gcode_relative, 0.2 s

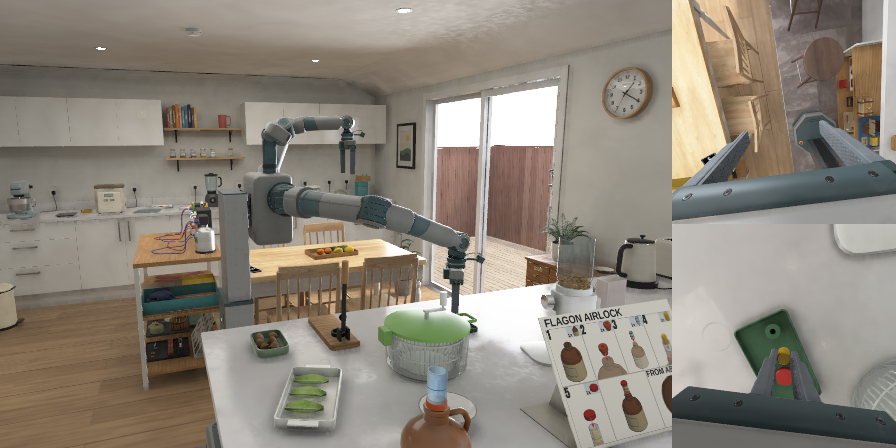R 584 -639 80, 0 0 -100, -54 -84 0, 23. L 551 331 539, 0 0 -100, 0 -100 0, 128. Base. Camera -375 -2000 680, 34 93 -17, 94 -35 -1

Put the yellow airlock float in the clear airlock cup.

T1 G91 G1 X-7.3 Y24.1 Z29.9 A0.0 B0.1 C-2.9 S19.5
